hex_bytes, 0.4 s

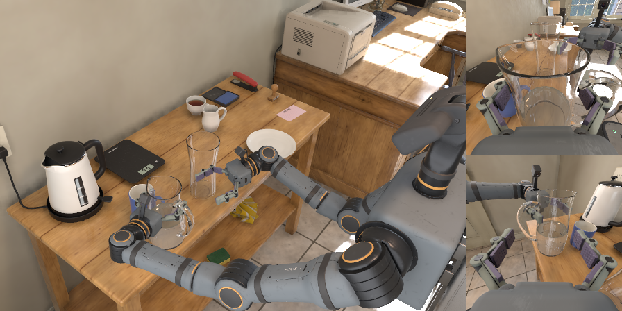R -32 899 959, -82 12 -56, -56 0 83, 106. L -142 912 931, 39 12 91, 92 0 -39, 100. Camera 1066, 3 62 78, 100 -6 0

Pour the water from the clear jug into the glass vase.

81A7EE7EC8008008000008108137FE800800800258
